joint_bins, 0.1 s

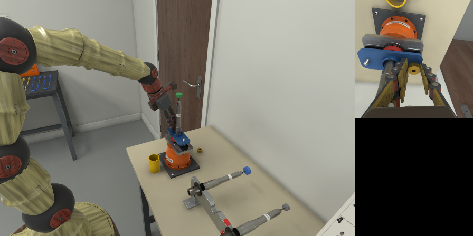R joints -22 -12 23 106 -11 41 -154, 540 164 1013, 40 2 -92, -5 100 0, 27. Torso joints 58. Camera 130 -501 1506, 47 72 -51, 84 -54 2

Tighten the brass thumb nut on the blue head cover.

124 129 129 126 118 131 153 32 128
